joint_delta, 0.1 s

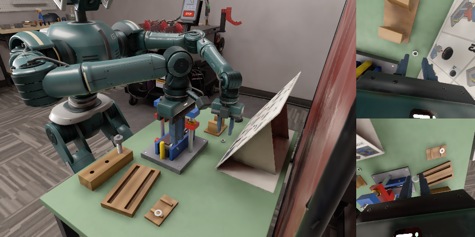R joints 94 26 -86 73 -88 97 -132, 553 -144 180, 0 0 -100, -1 -100 0, 19. L joints 94 21 -113 62 -76 73 -46, 585 156 55, 0 0 -100, 100 9 0, 34. Torso joints 354. Base. Camera 827 -572 522, -47 74 -49, 84 54 1

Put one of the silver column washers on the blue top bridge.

R516470509500513517532495 B500500500
